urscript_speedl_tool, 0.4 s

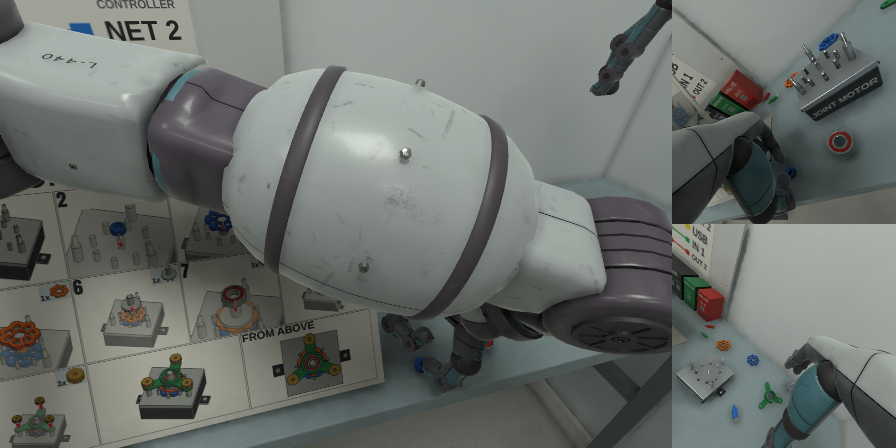R 400 90 419, 0 100 0, -42 0 91, 119, tips 21 -13 152, 30 130 154, 6 130 155. L 101 375 252, -19 97 -12, 51 0 -86, 8, tips 24 -38 133, 26 -79 136, 9 -54 93. Base. Camera 1251, 0 56 83, 100 0 0

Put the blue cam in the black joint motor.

speedl(in_tool([0.000, 0.000, 0.000, 0.00, 0.00, 0.00]), a=5) # right
rq_move(0) # right
set_thumb([0.000, 0.000, 0.000]) # right
set_index([0.000, 0.000, 0.000]) # right
set_middle([0.000, 0.000, 0.000]) # right
speedl(in_tool([-0.022, 0.001, -0.080, 0.00, 0.00, 0.00]), a=5) # left
rq_move(237) # left
set_thumb([0.000, 0.000, 0.000]) # left
set_index([0.000, 0.000, 0.000]) # left
set_middle([0.000, 0.000, 0.000]) # left
set_base([0.000, 0.000, 0.000])
